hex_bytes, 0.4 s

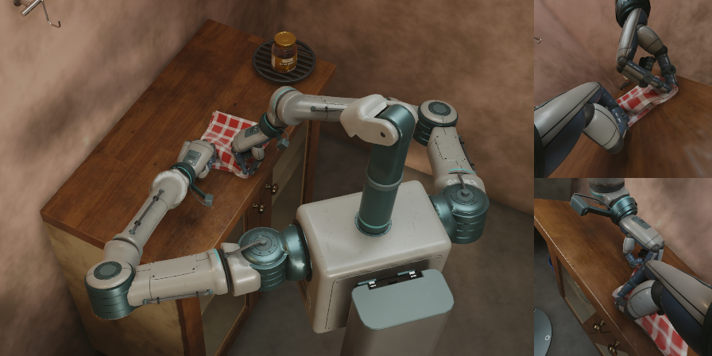R -26 1443 1145, 5 98 -17, -99 7 10, 0, tips 16 42 122, 17 55 121, 7 33 70, -8 29 64, -17 31 56. L -116 1449 1180, 21 84 50, -32 55 -77, 0, tips 21 -45 80, 18 -50 119, 6 -37 88, -9 -31 78, -20 -32 71. Camera 2358, 1 79 61, 100 -1 0

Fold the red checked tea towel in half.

800800800800800800FFF8008008008008008008008008008008008008008008007868357E4800800800FFF80080080080A8117F6800800800800800800800800800
